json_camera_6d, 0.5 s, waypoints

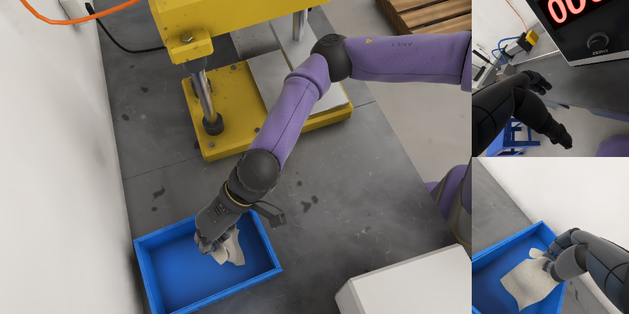R -35 166 761, 2 50 87, -87 44 -23, 0, tips 18 36 104, 26 51 106, 7 51 106. L 546 295 689, 14 39 91, 47 -84 28, 83, tips 17 11 104, 26 -92 107, 7 -92 107. Camera 868, -11 -45 -89
{"right": {"position": [-0.035, 0.166, 0.761], "rotation": [0.499, 0.747, -0.440, -0.866, 0.443, -0.230], "gripper": 0.000, "thumb": [0.018, 0.036, 0.104], "index": [0.026, 0.051, 0.106], "middle": [0.007, 0.051, 0.106]}, "left": {"position": [0.546, 0.295, 0.689], "rotation": [-0.873, -0.383, 0.302, 0.466, -0.838, 0.283], "gripper": 0.083, "thumb": [0.017, 0.011, 0.104], "index": [0.026, -0.092, 0.107], "middle": [0.007, -0.092, 0.107]}}

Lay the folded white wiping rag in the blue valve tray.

{"right": {"position": [-0.033, 0.173, 0.775], "rotation": [0.509, 0.742, -0.436, -0.860, 0.462, -0.216], "gripper": 0.000, "thumb": [0.023, 0.067, 0.084], "index": [0.026, 0.027, 0.092], "middle": [0.007, 0.037, 0.100]}, "left": {"position": [0.546, 0.295, 0.689], "rotation": [-0.873, -0.383, 0.302, 0.466, -0.838, 0.284], "gripper": 0.083, "thumb": [0.017, 0.011, 0.104], "index": [0.026, -0.092, 0.107], "middle": [0.007, -0.092, 0.107]}}
